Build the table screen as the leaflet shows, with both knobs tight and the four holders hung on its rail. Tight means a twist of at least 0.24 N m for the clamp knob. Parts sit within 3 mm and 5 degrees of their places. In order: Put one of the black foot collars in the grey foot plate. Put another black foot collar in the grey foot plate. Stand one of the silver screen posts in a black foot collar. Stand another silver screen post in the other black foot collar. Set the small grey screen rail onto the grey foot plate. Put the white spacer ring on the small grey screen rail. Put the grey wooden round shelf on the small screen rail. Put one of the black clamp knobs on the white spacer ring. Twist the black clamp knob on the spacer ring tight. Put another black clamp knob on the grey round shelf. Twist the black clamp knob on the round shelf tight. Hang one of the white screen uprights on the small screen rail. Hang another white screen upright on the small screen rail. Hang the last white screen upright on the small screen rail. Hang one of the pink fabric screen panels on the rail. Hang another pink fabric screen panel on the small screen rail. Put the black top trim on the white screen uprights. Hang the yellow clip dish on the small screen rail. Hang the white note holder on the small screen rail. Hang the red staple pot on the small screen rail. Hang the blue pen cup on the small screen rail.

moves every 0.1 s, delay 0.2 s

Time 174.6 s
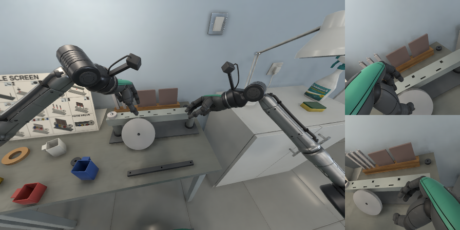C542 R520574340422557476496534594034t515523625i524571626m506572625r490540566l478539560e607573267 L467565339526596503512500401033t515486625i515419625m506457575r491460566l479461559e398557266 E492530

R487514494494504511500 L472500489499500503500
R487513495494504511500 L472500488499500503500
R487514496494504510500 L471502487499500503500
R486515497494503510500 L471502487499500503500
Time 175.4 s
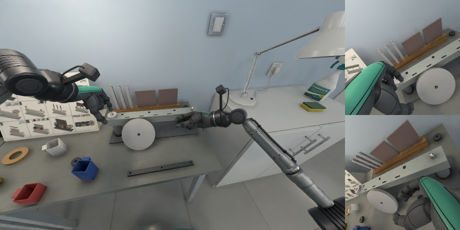C542 R509586337407528476492549587034t515523625i524571626m506572625r490540566l478539560e602584258 L443567329518598502512500401033t515486625i515419625m506457575r491460566l479461559e383554248 E492530

R482526506494504510500 L471504488499500503500
R482526507494504509500 L470504488499500504500
R481524507494504509500 L470505487
R480519508494503509500 L471505488500500503500
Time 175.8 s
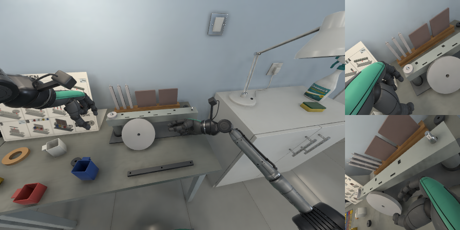C542 R501596339403513479489555583034t515523625i524571626m506572625r490540566l478539560e594591256 L431568324514599502511500401033t515486625i515419625m506457575r491460566l479461559e378549236 E492530

R479514505496502507500 L473506489500500503500
R480508504498502503500 L476507490500500503500
R483504502 L481506492499500502500
R487502501 L486503495
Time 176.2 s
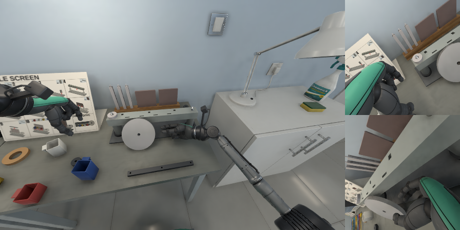C542 R493603342402500482485559579034t515523625i524571626m506572625r490540566l478539560e585596256 L419571319509600502511501401033t515486625i515419625m506457575r491460566l479461559e374541223 E492530

R492501500 L492501498500500501500
R497500500500500500500 L496501499
hold
hold
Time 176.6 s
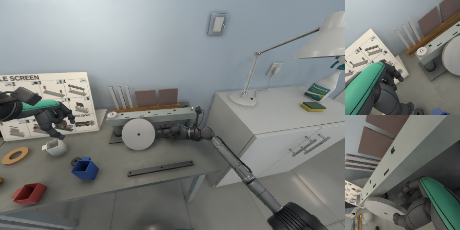C542 R488604343402501482486559579034t515523625i524571626m506572625r490540566l478539560e582597258 L414572317507600501511500401033t515486625i515419625m506457575r491460566l479461559e374535217 E492530

L500499500
R499500500
R498500500
R496500500
R495500499
R494500499501501501500
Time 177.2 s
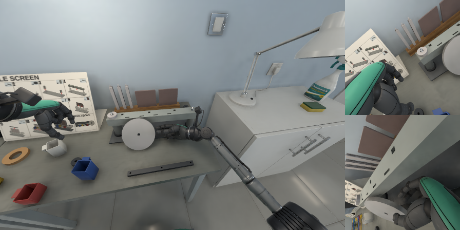C542 R488604343402501482486559579034t515523625i524571626m506572625r490540566l478539560e581597258 L414572317507600501511500401033t515486625i515419625m506457575r491460566l479461559e373535217 E492530

R494500499
R494500499
R494500500
R494500499
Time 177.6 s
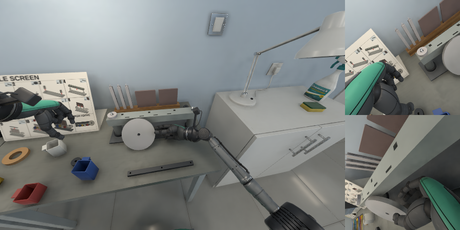C542 R485604342401500483486559580034t515523625i524571626m506572625r490540566l478539560e580598257 L414572317507600501511500401033t515486625i515419625m506457575r491460566l479461559e373535217 E492530

R493500499501500500500
R493500499
R494501499
R495501499
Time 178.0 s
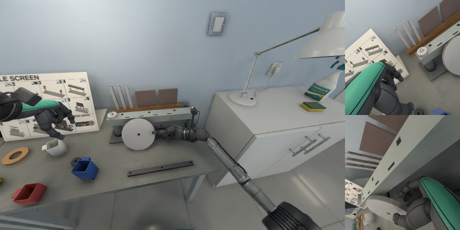C542 R483604342401500483486558580034t515523625i524571626m506572625r490540566l478539560e579598258 L414572317507600501511500401033t515486625i515419625m506457575r491460566l479461559e373535217 E492530

R494501499500501500500
R494500499501501500500
R494501498
R494501499
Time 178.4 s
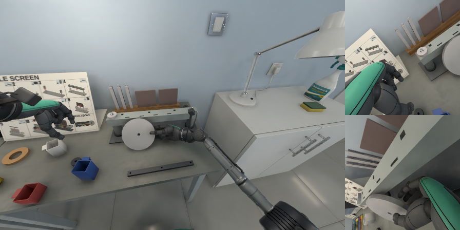C542 R480604342401500483486558581034t515523625i524571626m506572625r490540566l478539560e577598258 L414572317507600501511500401033t515486625i515419625m506457575r491460566l479461559e373535217 E492530

R495501499
hold
R499500499
hold
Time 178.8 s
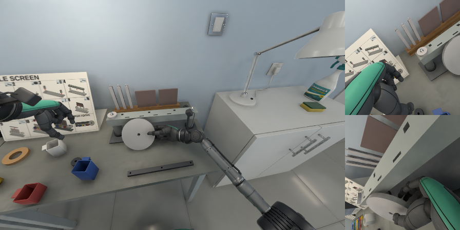C542 R478605341401500484487557581034t515523625i524571626m506572625r490540566l478539560e576599258 L414572317507600501511500401033t515486625i515419625m506457575r491460566l479461559e373535217 E492530

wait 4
R501500500
hold
hold
R500500500
hold
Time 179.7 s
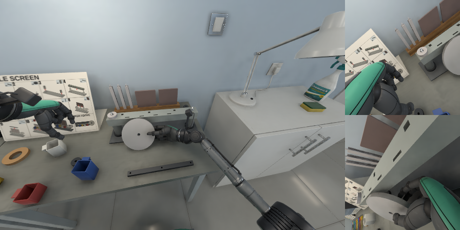C542 R478605341401500484487557581034t515523625i524571626m506572625r490540566l478539560e576599258 L414572317507600501511500401033t515486625i515419625m506457575r491460566l479461559e373535217 E492530

Rt500504500i500495500m500498501
Rt500506500i500493500m500496501
Ri500493499m500495500
Rt500505500i500493500m500494500
Rt500505500i500494500m500494500
Ri500494500m500495500
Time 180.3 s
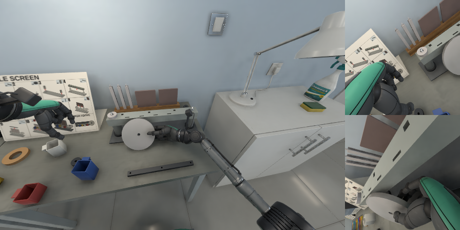C542 R478605341401500484487557581025t515527625i524566626m506569626r490540566l478539560e576599258 L414572317507600501511500401033t515486625i515419625m506457575r491460566l479461559e373535217 E492530

Rt500505500i500493500m500494500
Rt500500499i500494500m500494500
Ri500493500m500494500
Rt500499500i500499499m500494500
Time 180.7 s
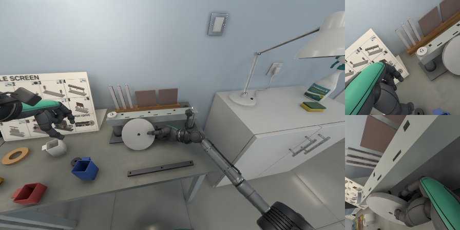C542 R478605341401500484487557581012t515532625i524557626m506561626r490540566l478539560e576599258 L414572317507600501511500401033t515486625i515419625m506457575r491460566l479461559e373535217 E492530

Rm500494500
Rt500507498i499493497m500497498r500500499l500500499
Rt502522493i497486496m499492495r500500497l501500498
Rt504533486i495481493m499487492l501500497
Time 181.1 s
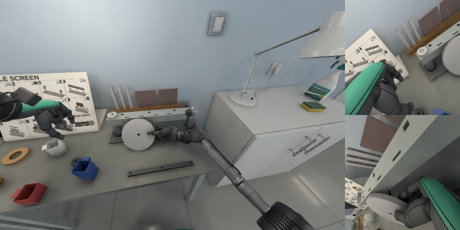C542 R478605341401500484487557581010t515529625i524555626m506554626r490540566l478539560e576599258 L414572317507600501511500401033t515486625i515419625m506457575r491460566l479461559e373535217 E492530

Rt504536483i494479491m499486491r500500497
Rt505537483i493479490m498484491r500500497l500500497
Rt505536483i493478490r500500497
R500499499r500500497l500500498
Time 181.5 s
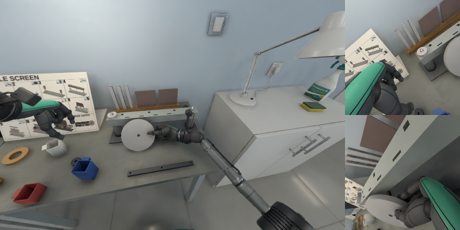C542 R478605341401500484487557581006t515532624i525552626m507553625r490540563l479539557e576599258 L414572317507600501511500401033t515486625i515419625m506457575r491460566l479461559e373535217 E492530

R500496497r500501497l501501498
R500492493
R501486490r500501498l500501498e509499497
R502482488499500501500e511498496
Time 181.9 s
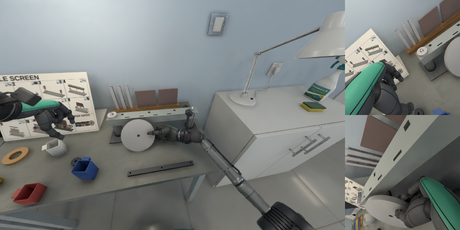C542 R478604341401500484487557581006t514532624i524552626m506553625r490540560l479540554e576599258 L414572317507600501511500401033t515486625i515419625m506457575r491460566l479461559e373535217 E492530

R506478487497501501500
R511477488494502500500t508536483r500501498l500501498
R516478489492502500500
R519479491491502500500
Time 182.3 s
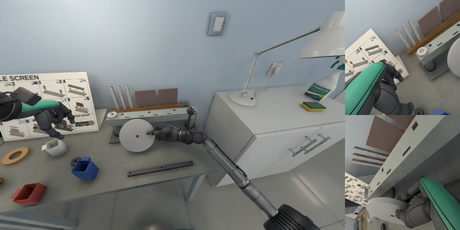C542 R479598336401500485487559580005t513532624i524551626m506553625r490541558l479541553e580598256 L414572317507600501511500401033t515486625i515419625m506457575r491460566l479461559e373535217 E492530

R519481493490502500500r499502499
R519483496489502500500
R521485497488502500500
R523486498487502500500
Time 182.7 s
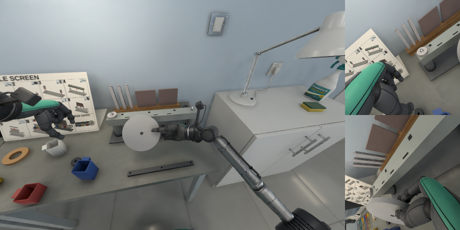C542 R486589333401499488491568573005t513532624i524551626m506553625r490542556l478542551e586596254 L414572317507600501511500401033t515486625i515419625m506457575r491460566l479461559e373535217 E492530

R525487499487503500500
R526488500487503500500
R526489500487503500500t509537483
R527489500487503500500
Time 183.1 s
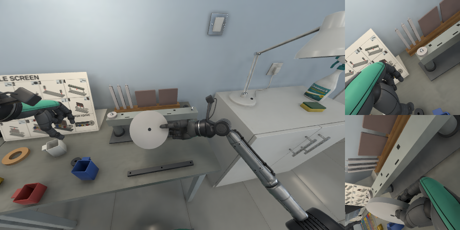C542 R495584332400498493494580559005t513532624i524551626m506553625r490543556l478542551e591593254 L414572317507600501511500401033t515486625i515419625m506457575r491460566l479461559e373535217 E492530

R528491501486503500500
R529492501486503500500
R528493502487503500500
R527493503488502500500
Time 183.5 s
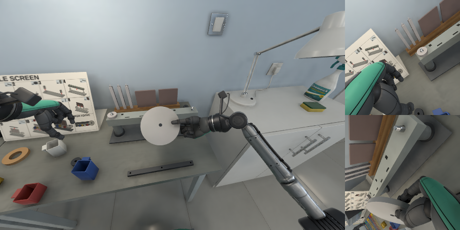C542 R507580332400498498497590543005t514532624i524551626m506553625r490543556l478542551e597590254 L414572317507600501511500401033t515486625i515419625m506457575r491460566l479461559e373535217 E492530

R527494504489502500500
R528494506490502500500
R529495508491502500500
R529496511491502500500
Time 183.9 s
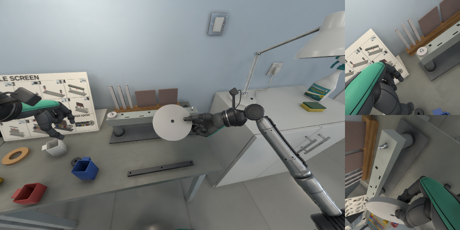C542 R518577333400498503499596527005t514532624i524551626m506553625r490543556l478542551e602586254 L414572317507600501511500401033t515486625i515419625m506457575r491460566l479461559e373535217 E492530

R529497513491502500500t509537482i493478490m498485492
R528497514491502500500
R525496515492502500500
R521496515492502500500
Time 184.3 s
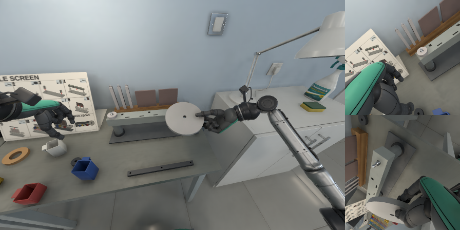C542 R529576337400499506500599515005t514532624i524551626m507553625r490543556l478542551e605582256 L414572317507600501511500401033t515486625i515419625m506457575r491460566l479461559e373535217 E492530

R516497516493502500500
R512499516495501500500
R508500519497501500500t511538482i493481490m496484491
R506502522
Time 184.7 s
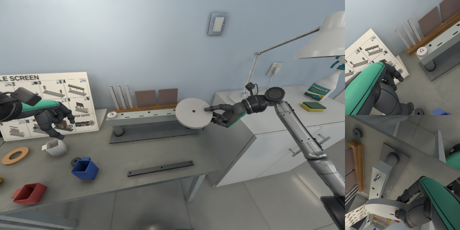C542 R538575343400500509500600503005t514531624i525550626m509553625r490543556l478542551e606578261 L414572317507600501511500401033t515486625i515419625m506457575r491460566l479461559e373535217 E492530

R504502525
R503503526t509538481i493478489m500487492
R501502526i492478489m501489493
R499502525i493477489m502490495
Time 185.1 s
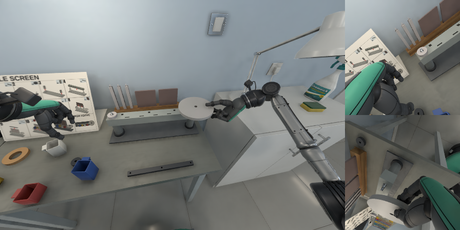C542 R542575353400500509500600499006t517531625i525552626m504552625r490543556l478542551e603576268 L414572317507600501511500401033t515486625i515419625m506457575r491460566l479461559e373535217 E492530

R498501520
R499501514t504537482m498488493
R500501507
hold
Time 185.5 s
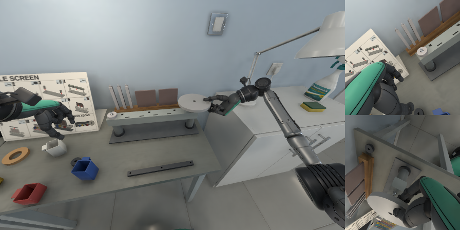C542 R542576363400500509500600500006t519532624i525553627m507552625r490543556l478542551e598574277 L414572317507600501511500401033t515486625i515419625m506457575r491460566l479461559e373535217 E492530

R500499500
hold
hold
R500501500501500501500t503536483m496488494
R500503500502500501500
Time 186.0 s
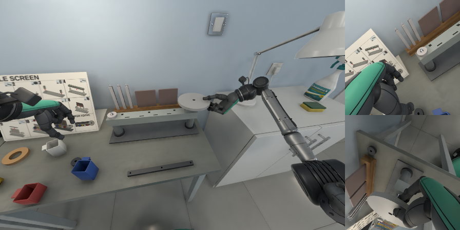C542 R542577365400501510501600500005t519532624i524553626m509552625r490543556l478542551e597573278 L414572317507600501511500401033t515486625i515419625m506457575r491460566l479461559e373535217 E492530

R500505500503500501500
R501505500503500501500t503536483i493476488m503490495
R501505500502500501500
R500505500502500501500
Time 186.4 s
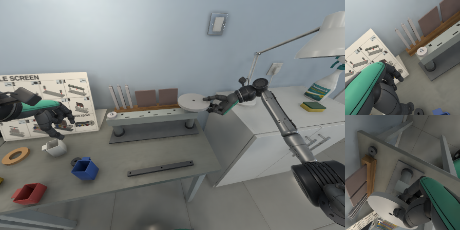C542 R542578365400500510500600502005t518532624i524553626m501551625r490543556l478542551e597574277 L414572317507600501511500401033t515486625i515419625m506457575r491460566l479461559e373535217 E492530

R500505500502500501500t501536483m501488494
R500504499503500501500
R500504499
R499504500501500501500m497486492
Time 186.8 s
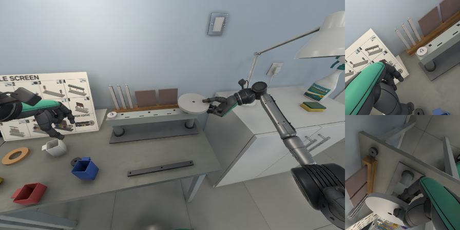C542 R542580365400498509499600505006t518532624i525552626m506553626r490543556l478542551e597575276 L414572317507600501511500401033t515486625i515419625m506457575r491460566l479461559e373535217 E492530

R499505500
R500505500
R500505500
R500504500
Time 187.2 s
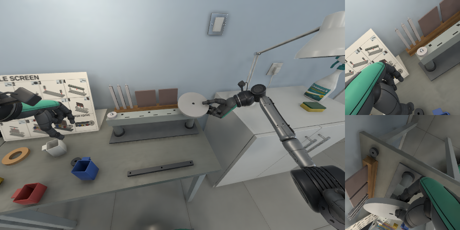C542 R542582365400497509498600507006t514532624i525551626m508555626r490543556l478542551e597576275 L414572317507600501511500401033t515486625i515419625m506457575r491460566l479461559e373535217 E492530

R500505500t507536483i493478489m498484491
R500505500
R500505499
R500504499m505486493
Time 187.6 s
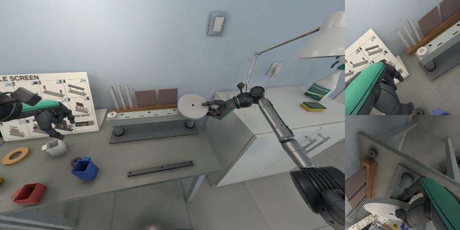C542 R542584366400497509498600507006t514532624i524551626m505555626r490543556l478542551e596577275 L414572317507600501511500401033t515486625i515419625m506457575r491460566l479461559e373535217 E492530

hold
hold
hold
hold
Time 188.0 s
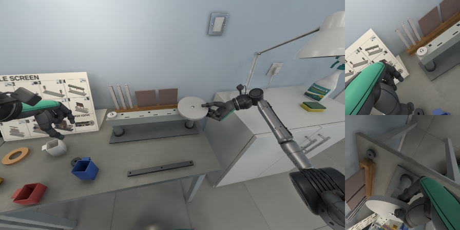C542 R542586365400497509498600507006t516532624i524552626m508554626r490543556l478542551e596578275 L414572317507600501511500401033t515486625i515419625m506457575r491460566l479461559e373535217 E492530

R500500500498500500500
R500500500496500501500
R500499500495500501500
R500499500495500501500
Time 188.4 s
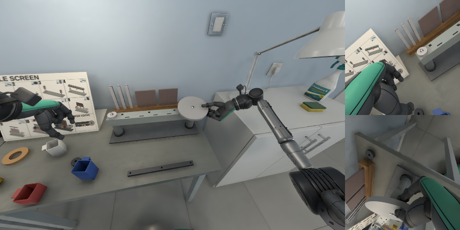C542 R542587365400497509498600506006t515532624i524552626m509554626r490543556l478542551e596577275 L414572317507600501511500401033t515486625i515419625m506457575r491460566l479461559e373535217 E492530

R500499500495500500500i493477489m496485492
R500499500495500500500
R500499500495500501500
R500500499494500501500
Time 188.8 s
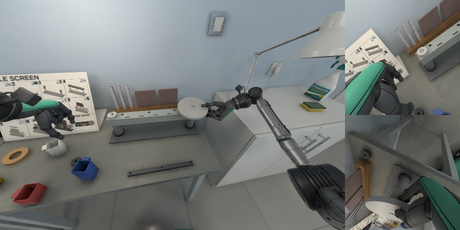C542 R542587366401497510497600499006t515532624i524552626m507554626r490543556l478542551e595576277 L414572317507600501511500401033t515486625i515419625m506457575r491460566l479461559e373535217 E492530

R500500500494500501500
R500499500495500500500
R500499500497500500500
hold
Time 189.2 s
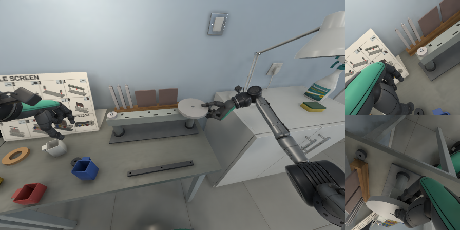C542 R542587366401497510496599490006t515532624i524551626m502554626r490543556l478542551e594575278 L414572317507600501511500401033t515486625i515419625m506457575r491460566l479461559e373535217 E492530

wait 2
R499500499
Rt505536483i492477488
R500501500
hold
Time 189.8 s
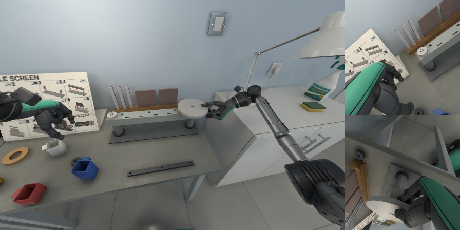C542 R542587366401498510497599488006t515532624i524551626m502554626r490543556l478542551e594575279 L414572317507600501511500401033t515486625i515419625m506457575r491460566l479461559e373535217 E492530

R500501500
hold
R499501499
hold
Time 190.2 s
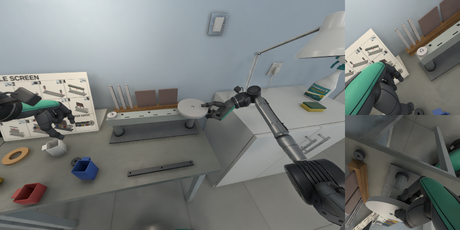C542 R542587366401498510497599488006t515531624i525551626m502553626r490543556l478542551e594575279 L414572317507600501511500401033t515486625i515419625m506457575r491460566l479461559e373535217 E492530

R500501500
R500501500t504536483i491476488m503485491
hold
R500501500
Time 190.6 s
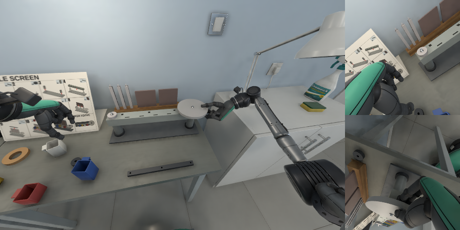C542 R542588366401498510497599488006t515531624i525551626m502553626r490543556l478542551e594575279 L414572317507600501511500401033t515486625i515419625m506457575r491460566l479461559e373535217 E492530

R500501500m498488493
R500501500
R500501500
R500501500t509537483i493479489m496486493
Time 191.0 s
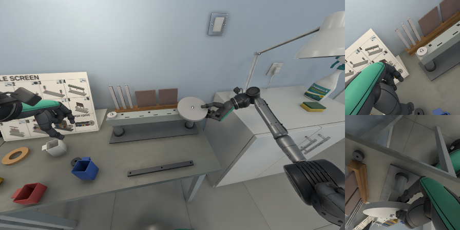C542 R542588366401498510496599488005t511531624i524548625m509554626r490543556l478542551e594575279 L414572317507600501511500401033t515486625i515419625m506457575r491460566l479461559e373535217 E492530

R500502500
Rt510536483i493479489
R500500500500500500500
hold
